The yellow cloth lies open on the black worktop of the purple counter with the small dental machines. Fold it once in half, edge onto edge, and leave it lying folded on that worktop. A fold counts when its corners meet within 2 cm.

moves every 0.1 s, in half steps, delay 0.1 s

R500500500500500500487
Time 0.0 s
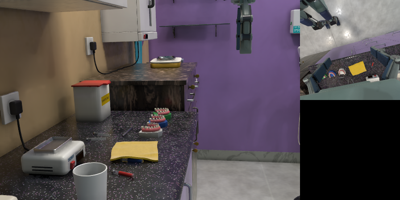C512 R557514460499600501480500402138e629413500

R487506505
R468514515499498502474
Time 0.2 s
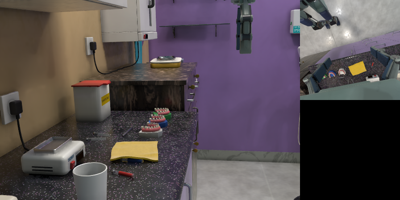C512 R556514460499600501480500402137e629413500

R444526525501498503500
R424534532500498504478
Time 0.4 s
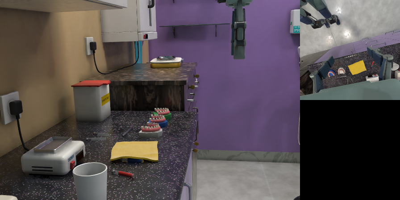C512 R552516462499600501481500402115e627414500

R417540533500496504500
R417542535500496506480
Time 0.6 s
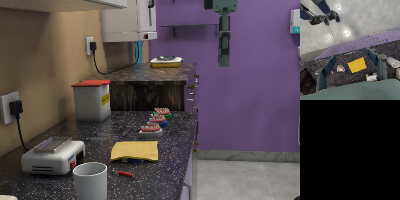C512 R543520466498600501482501402101e622417499

R418544536500496506500
R418546536500496506479
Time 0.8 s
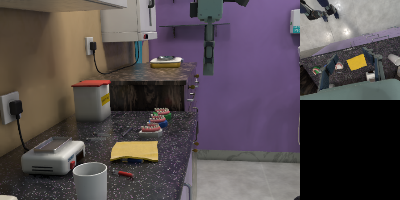C512 R534525470496600501484500401089e615420498

R417548535501496507500
R421550535501496507480
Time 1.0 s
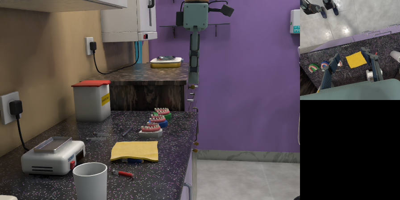C512 R525530474494600501485500401075e608425497

R422554533500496506500
R424556532500496506481
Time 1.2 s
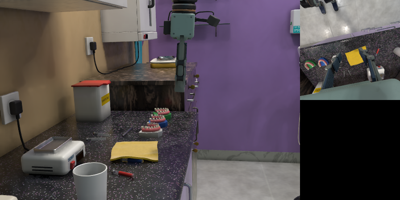C512 R516536478493600501487500401062e602430497

R424560532501496507500
R427564531501496507480
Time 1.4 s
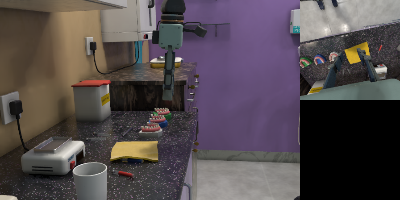C512 R508543481491600501488500401049e595436498

R432570528500496506500
R437574526500496506480
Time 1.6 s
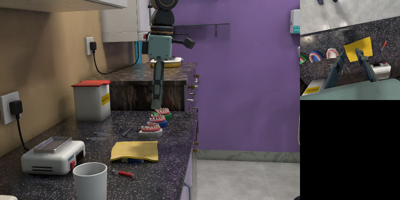C512 R500550485489599502490500401037e588443499

R447572524500496506500
R458568517500498506500
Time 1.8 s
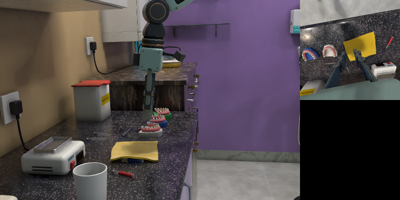C512 R494558488488599501491500400024e583450500

R469560511500498506500
R480546507
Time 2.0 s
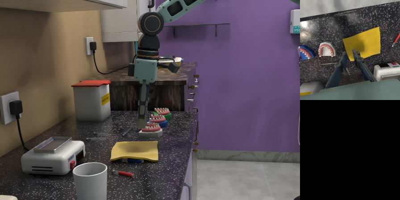C512 R490566489486599501492500400023e579457501

R490528504500498504500
hold
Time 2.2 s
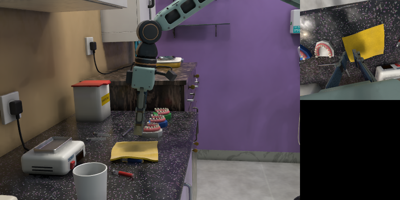C512 R488570490485599501493500400023e577461502

R501500498
hold
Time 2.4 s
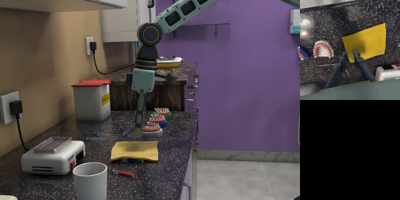C512 R488571490484599501493500400023e576462502

hold
R500502500
R497506501501496498500
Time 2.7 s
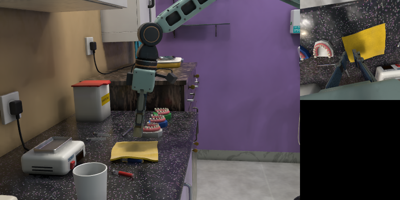C512 R488571490484599501493500400023e577461501

R496510500
R495512502500498500500
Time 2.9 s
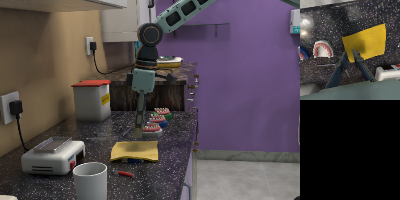C512 R488571490485599501495500400023e576462502

R499512502
R500512500
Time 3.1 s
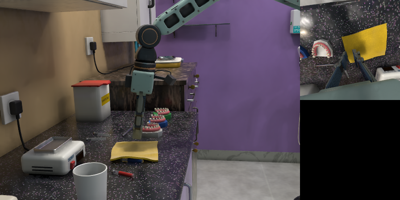C512 R487573490485599501495500400023e576463502

R500512500
R500510500
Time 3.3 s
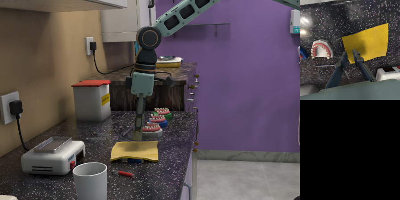C512 R487574490485599501495500400023e575464502

R500510500
R500512500
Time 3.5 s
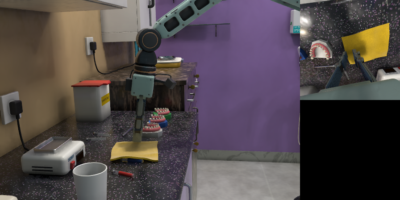C512 R487575490485599501495500400023e575465502

R500512500
R500512500
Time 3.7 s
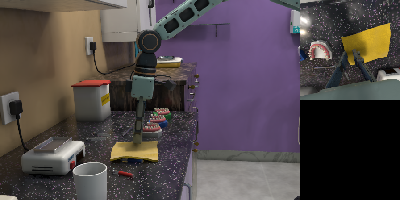C512 R487576490485599501495500400023e575466502

R500512500
R500512500
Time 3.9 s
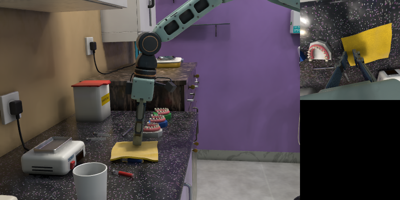C512 R487577490485599501495500400023e574466502

R500516500
R500500500
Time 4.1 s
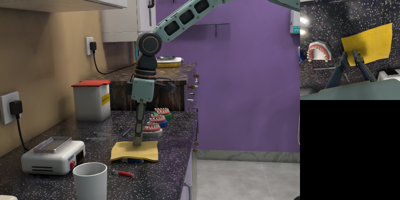C512 R487578490484599501495500400023e574467502

hold
hold
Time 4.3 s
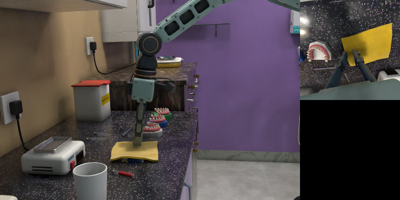C512 R487577490485599501495500400023e574466502

R500502500
hold
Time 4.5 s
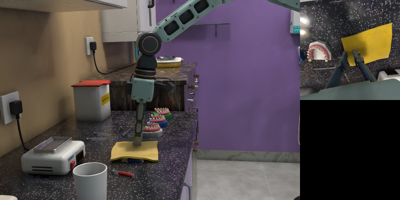C512 R487577490485599501495500400023e574466502

hold
R500504500
R500504500500500500490
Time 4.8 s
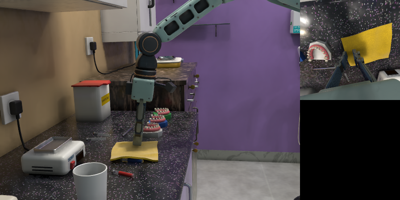C512 R487578490485599501495500400023e574466502

R501506498500500500490
R500506496500500500490
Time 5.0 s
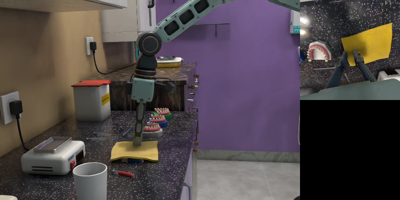C512 R487578490485599501495500400020e574466502

R499506493500500500492
R499506491500500500494
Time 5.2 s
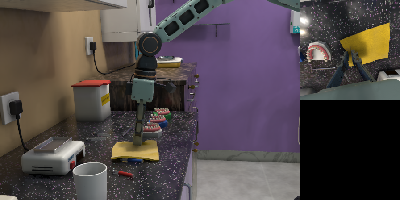C512 R487578490484599501495500400011e574467501

R499508491
R501508492
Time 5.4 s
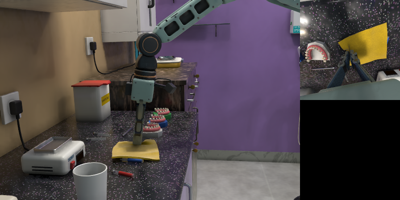C512 R487578489484599501495500400004e574467501

hold
R500504494
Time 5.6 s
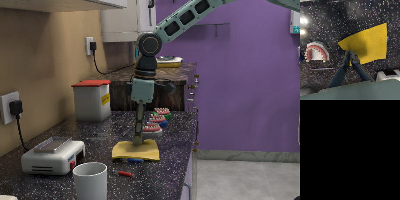C512 R487578488484599501495500400004e574467501

R500498496
R500492494
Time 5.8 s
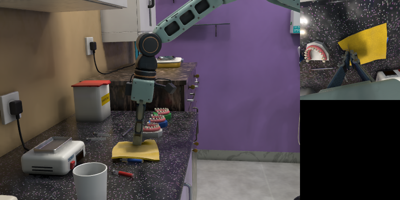C512 R487578488484599501496500400004e574467500

R501480492
R501470487
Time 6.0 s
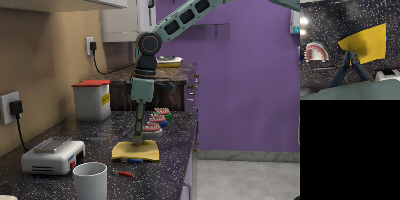C512 R487577487485599501495500400004e575467500

R498466484
R498472484
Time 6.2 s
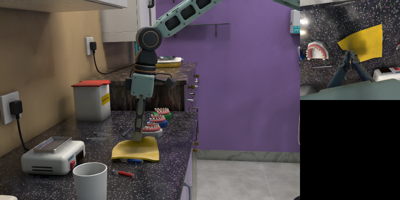C512 R487573486484599501495500400004e575465500

R499484491
hold
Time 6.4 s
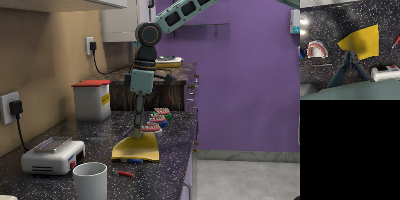C512 R487570484484599501495500400004e576464499

hold
hold
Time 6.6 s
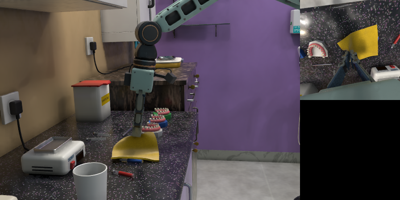C512 R487570484484599501495500400004e576464499

hold
R500488489500498500500
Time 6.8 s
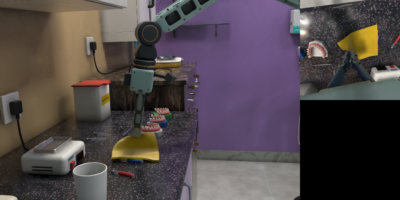C512 R487570484484599501495500400004e576464499

R499476480500496500500
R500472468500496500500
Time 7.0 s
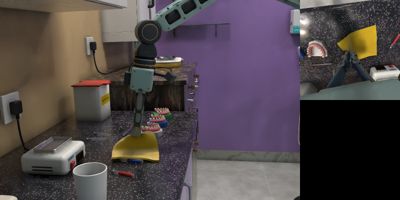C512 R487568483484599501496500400004e576463499

R501478461500496500500
R497486454500496500500
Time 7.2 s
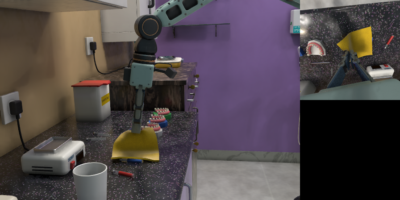C512 R487565479484599500498500400004e577462497

R499498450501496498500
R500512452500494500500
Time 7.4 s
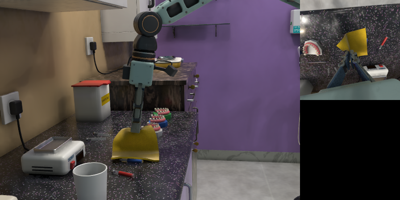C512 R486564474484599500499500400004e577463495

R498522456
R500528463500496500500
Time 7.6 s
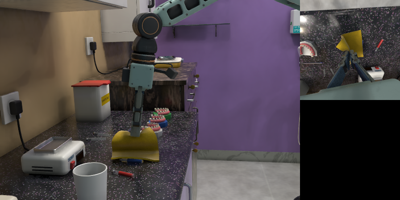C512 R487566469485599500502500400004e577466493

R499528471500496500500
R499526480
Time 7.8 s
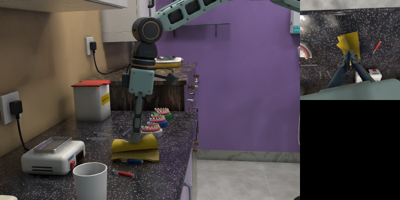C512 R487569465485599500503501400004e577469491

R500520489497498501500
R500512496
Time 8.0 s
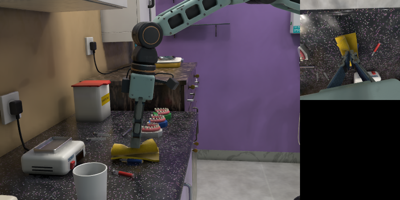C512 R487572463485599500504500400004e576472489

hold
hold
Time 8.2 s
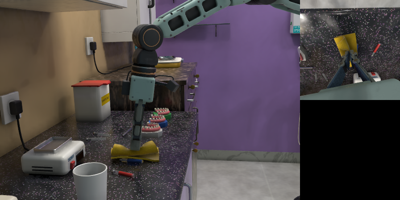C512 R486573463484599499504499400004e576473490

hold
R500498496503500499510
R500498489503500499515
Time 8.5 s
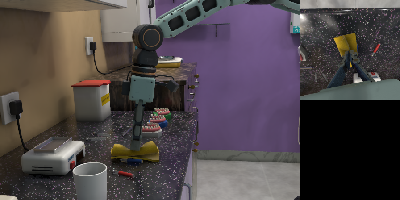C512 R486573463484599499504499400004e576473490

R501496481
R501492477
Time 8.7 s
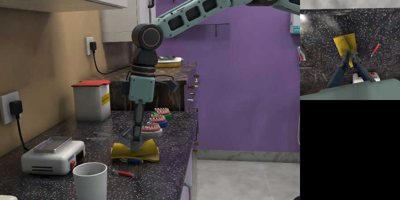C512 R486572461485599500504500400015e576474489

R499488471
R500486470
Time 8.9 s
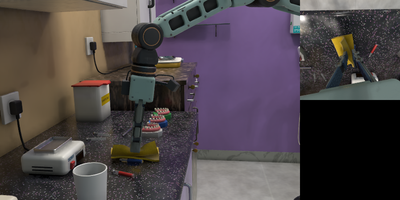C512 R487571459485599500504500400019e576475487

R500478470
R501470472500500500530
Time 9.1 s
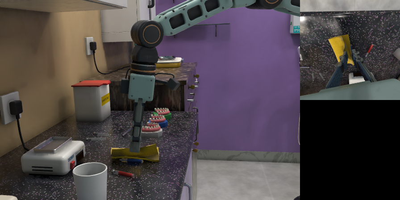C512 R487570456485599500504501400019e576476486

R508454481
R521438491500500500540
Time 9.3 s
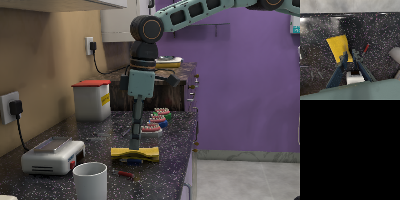C512 R487567453485599500504501400021e577477485

R543430507500500500540
R564434522500500500540
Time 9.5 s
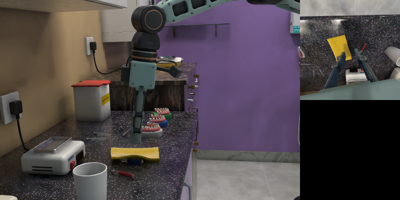C512 R489560451485599500504501400043e579471484

R581444533500500500540
R588454538501500498540
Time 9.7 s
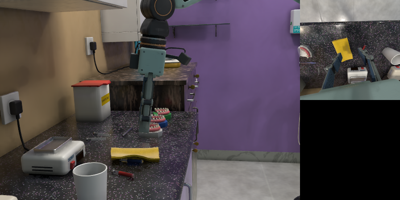C512 R495553454484599500504501400071e584457485

R582468538501500498540
R570478535501500498538
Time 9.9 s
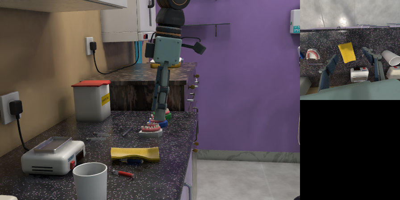C512 R505548458484599500504500400100e592444488

R555486529
R541492521
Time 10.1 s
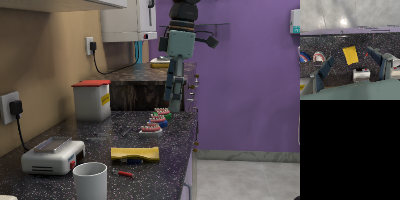C512 R512545461483599499504500400128e598436490

R521498511
hold
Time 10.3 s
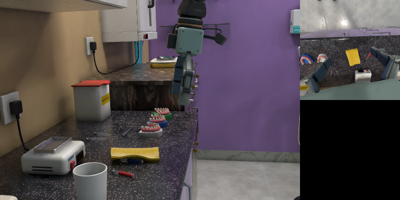C512 R517544464484599500504500400138e601432492

hold
hold
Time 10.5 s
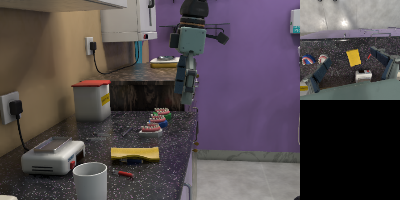C512 R518544464484599500504500400138e601432492

R477506497499500502485
R451512493500500504470
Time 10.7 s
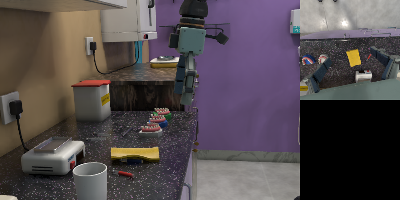C512 R518544464484599500504501400138e601432492

R425522489499502508500
R411528485500502511464
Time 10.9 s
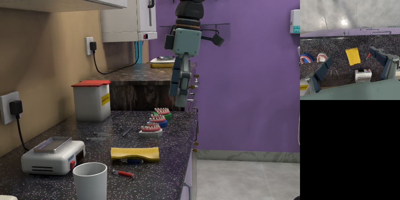C512 R513545464483599500504501400128e598435491

R407532485499502513500
R405538485499500513475
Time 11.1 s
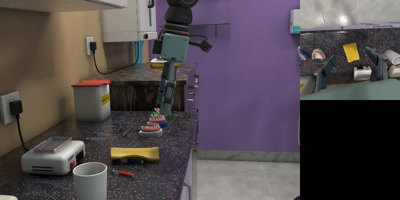C512 R503548462479598500503501400102e593442490

R407544485498500514500
R411550485498502514475
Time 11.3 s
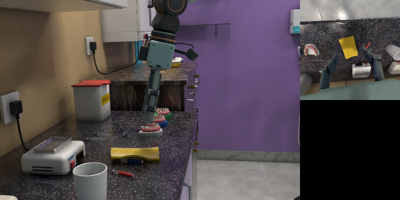C512 R493552460476597500503501400087e587450488

R425552489499502513500
R439552490499500513500
